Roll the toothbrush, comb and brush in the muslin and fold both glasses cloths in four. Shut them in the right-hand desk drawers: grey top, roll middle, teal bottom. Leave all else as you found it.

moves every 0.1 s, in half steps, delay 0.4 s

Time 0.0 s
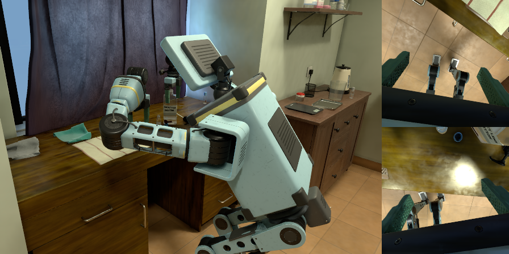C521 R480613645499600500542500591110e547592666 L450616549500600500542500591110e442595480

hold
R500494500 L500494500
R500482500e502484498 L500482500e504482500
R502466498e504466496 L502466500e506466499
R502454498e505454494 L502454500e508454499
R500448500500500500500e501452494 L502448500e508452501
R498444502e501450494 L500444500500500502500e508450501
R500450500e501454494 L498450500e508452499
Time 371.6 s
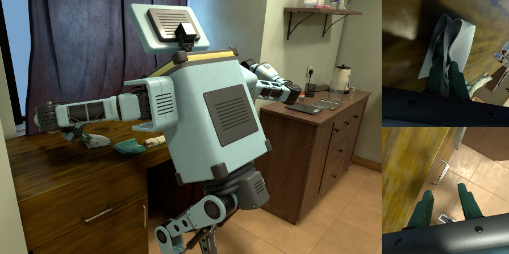C521 R586621692502596527600500494040e630591619 L380652593549569553548428550012e382590497

L491484489498500502500
L497478494489500509500
L502472498480500518500e495454506
L506470501476500522500e495446514
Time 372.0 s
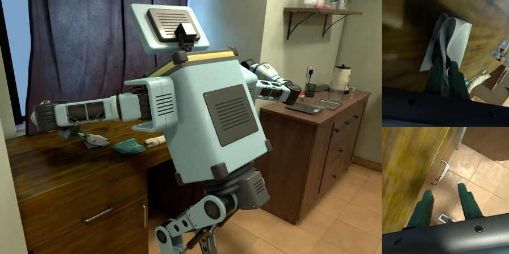C521 R586621692502596527600500494040e630591619 L377649591549569553548428550012e382589495

L508472499476500522500
L508472497476500522500
L508470497478500522500
L506482499485500513500
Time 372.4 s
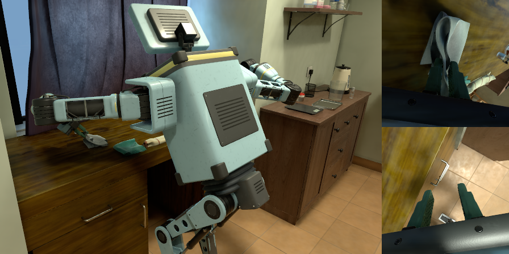C521 R586621692502596527600500494040e630591619 L377643590541580544555440558012e381581496

hold
hold
L498500500500502500500
hold
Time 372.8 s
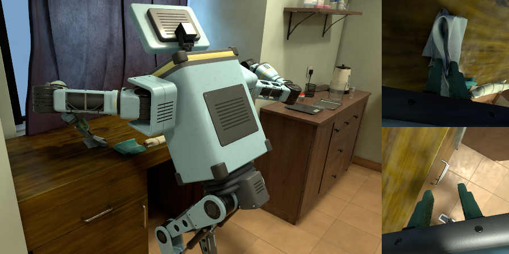C521 R586621692502596527600500494040e630591619 L379638589529591531562458566012e381573498

hold
hold
hold
hold
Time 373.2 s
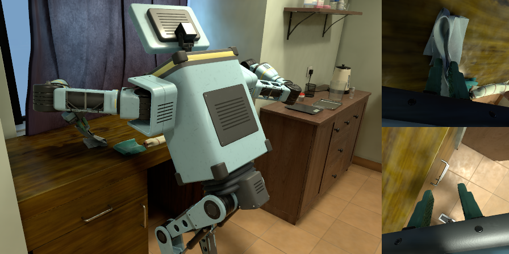C521 R586621692502596527600500494040e630591619 L379638589529591530562458566012e381573499

L502500500500500500497
L502500500500500500497
L500500500500500500497
hold
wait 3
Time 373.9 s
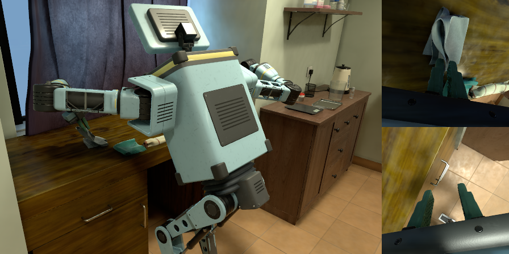C521 R586621692502596527600500494040e630591619 L379638589529591530562458566001e381573499

hold
hold
L509500511498500502500
L518502522495500506500
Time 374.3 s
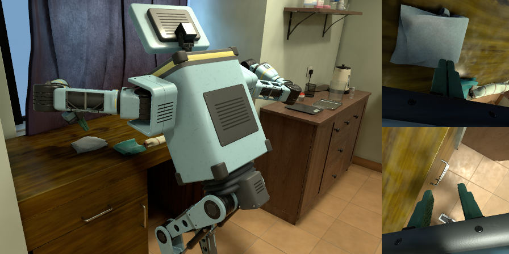C521 R586621692502596527600500494040e630591619 L379638589529591530562458566001e381573499

L524504526495500506500
L524504526495500506500
L524504526493500505500e503484534
L524504526493500505500
L526506528493500505500
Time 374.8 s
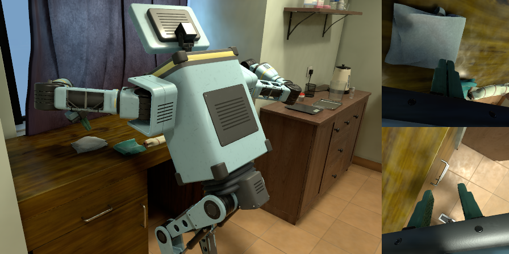C521 R586621692502596527600500494040e630591619 L383639594526592528564462567001e381572503

L526514526493500507500
L526512528493500507500
L526512528493500505500
L526512528493500505500
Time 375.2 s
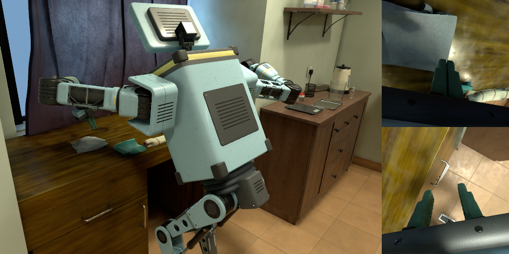C521 R586621692502596527600500494040e630590618 L388640599523594524565467569001e382570511

L522512524495500506500
L507512511500500500500
L493514493507498495500
L485516485509500493500
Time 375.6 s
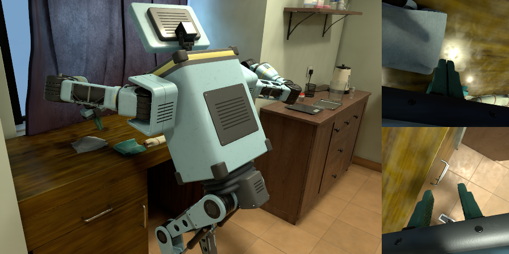C521 R586621692502596527600500494040e630591618 L394643605518597518567474570001e383570519

L483514484509500491500e493514469
L485514487509500491500e494514473
L487514487509500493500e495518471
L493506491e498508482
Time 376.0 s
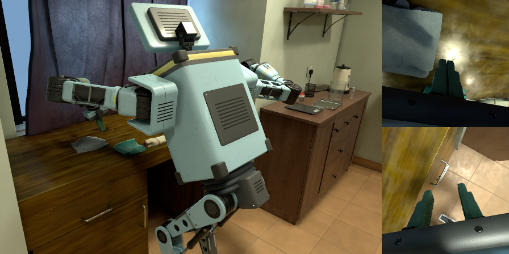C521 R586621692502596527600500494040e630591618 L393645605520596521566471569001e383572518

L498504496502500498500e499506492
Le500498500
hold
hold
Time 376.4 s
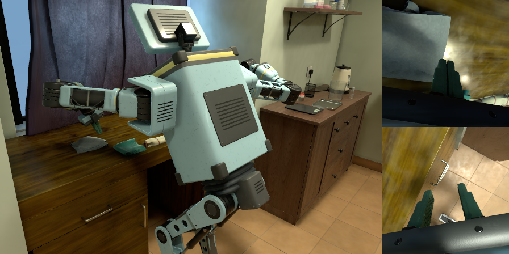C521 R586621692502596527600500494040e630591619 L390648602525593526564463568001e382575513

L480496476493500505540
L460492452485500513540
L451488443482500517540
L453490446482500517530e500474480
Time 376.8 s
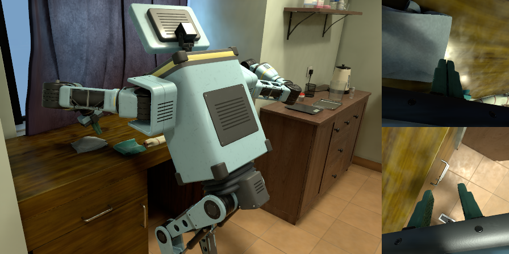C521 R586621692502596527600500494040e630591619 L390648602525593527564463567001e382575513

L454494450482500517500e501474488
L458500456483500515500
L462506458485500515500
L466508459485500513500
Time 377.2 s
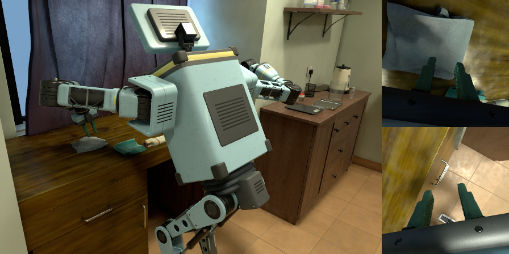C521 R586621692502596527600500494040e630591619 L380646590514598515567480571046e382571508

L478500474491500509500
hold
L500500500
hold
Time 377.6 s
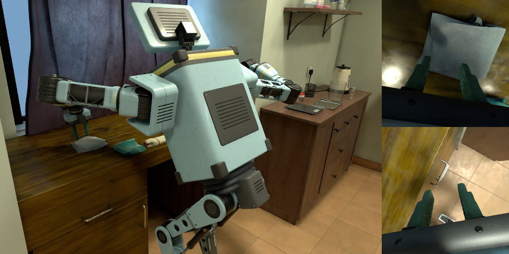C521 R586621692502596527600500494040e630590618 L372646581504600504568494573046e382568507

L500504500
L500516502
L498528504498500502500
L498534504
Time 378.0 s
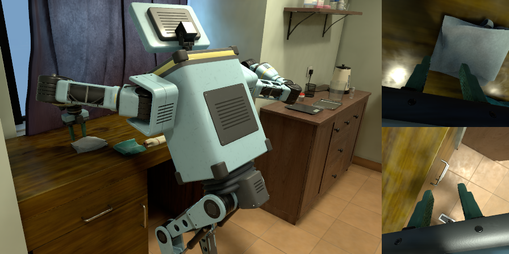C521 R586621692502596527600500494040e630590618 L371646581503600504569495573046e382568506

L496534504498500502500
L498528502e501506514
L500522500
L500520500
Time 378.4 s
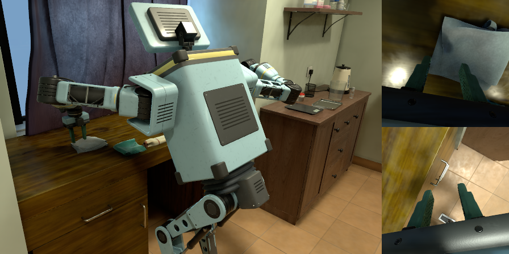C521 R586621692502596527600500494040e630590618 L371651582503600503569496573046e382570508

L498522500
L498518502
L500512502
L500510500
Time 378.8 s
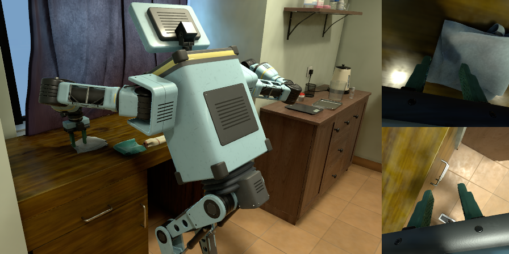C521 R586621692502596527600500494040e630590618 L371657582502600502569497573046e382572510

L498510500
hold
hold
hold
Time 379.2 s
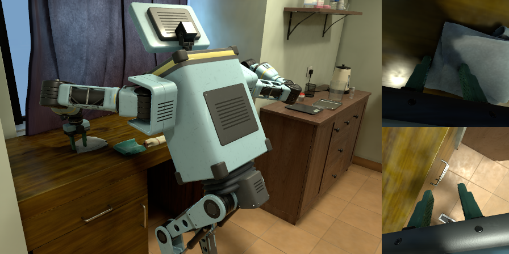C521 R586621692502596527600500494040e630590618 L371660582502600502569497573046e382574511

L500506500500500500496
hold
L498506498498500502496
hold
L498506498498498502496
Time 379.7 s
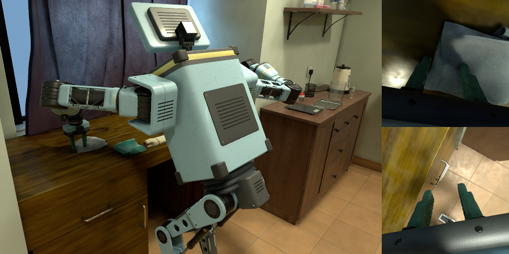C521 R586621692502596527600500494040e630590618 L371660582503600503569496572042e382574511

hold
hold
hold
hold
